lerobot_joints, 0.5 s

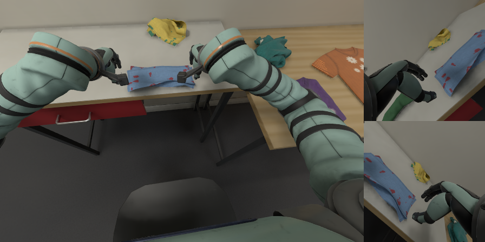R joints 65 42 -36 130 77 -136 115, 520 -107 934, 24 0 -97, 97 1 24, 40, tips 12 13 104, 18 66 105, 3 66 105. L joints 66 50 -37 131 78 -126 111, 522 133 937, 23 -1 -97, -97 3 -23, 40, tips 12 -13 104, 18 -66 105, 3 -66 105. Torso joints 155. Base. Head -8 50. Camera 191 -11 1245, 43 -9 -90, -13 -99 3
{"right_j1.pos": 65.2, "right_j2.pos": 41.6, "right_j3.pos": -36.1, "right_j4.pos": 129.8, "right_j5.pos": 77.3, "right_j6.pos": -136.3, "right_j7.pos": 115.4, "right_grip.pos": 50, "right_thumb_x.pos": 12.4, "right_thumb_y.pos": 12.9, "right_thumb_z.pos": 104.1, "right_index_x.pos": 17.7, "right_index_y.pos": 66.0, "right_index_z.pos": 105.1, "right_middle_x.pos": 3.3, "right_middle_y.pos": 65.8, "right_middle_z.pos": 105.2, "left_j1.pos": 65.9, "left_j2.pos": 50.4, "left_j3.pos": -36.5, "left_j4.pos": 131.2, "left_j5.pos": 77.6, "left_j6.pos": -126.3, "left_j7.pos": 111.1, "left_grip.pos": 50, "left_thumb_x.pos": 12.2, "left_thumb_y.pos": -12.9, "left_thumb_z.pos": 104.5, "left_index_x.pos": 17.7, "left_index_y.pos": -65.8, "left_index_z.pos": 105.0, "left_middle_x.pos": 3.3, "left_middle_y.pos": -66.0, "left_middle_z.pos": 105.3, "t1.pos": 155.4, "forward.pos": 0.0, "left.pos": 0.0, "turn_left.pos": 0.0, "pan.pos": -8.0, "tilt.pos": 50.0}

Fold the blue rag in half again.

{"right_j1.pos": 62.4, "right_j2.pos": 43.3, "right_j3.pos": -30.2, "right_j4.pos": 126.4, "right_j5.pos": 76.0, "right_j6.pos": -115.1, "right_j7.pos": 85.1, "right_grip.pos": 57, "right_thumb_x.pos": 12.4, "right_thumb_y.pos": 10.0, "right_thumb_z.pos": 104.1, "right_index_x.pos": 17.7, "right_index_y.pos": 69.2, "right_index_z.pos": 105.1, "right_middle_x.pos": 3.3, "right_middle_y.pos": 68.5, "right_middle_z.pos": 105.2, "left_j1.pos": 63.5, "left_j2.pos": 49.7, "left_j3.pos": -31.0, "left_j4.pos": 123.0, "left_j5.pos": 76.7, "left_j6.pos": -105.7, "left_j7.pos": 78.7, "left_grip.pos": 57, "left_thumb_x.pos": 12.7, "left_thumb_y.pos": -9.3, "left_thumb_z.pos": 104.5, "left_index_x.pos": 17.7, "left_index_y.pos": -68.9, "left_index_z.pos": 105.0, "left_middle_x.pos": 3.3, "left_middle_y.pos": -69.2, "left_middle_z.pos": 105.3, "t1.pos": 155.4, "forward.pos": 0.0, "left.pos": 0.0, "turn_left.pos": 0.0, "pan.pos": -7.9, "tilt.pos": 50.0}
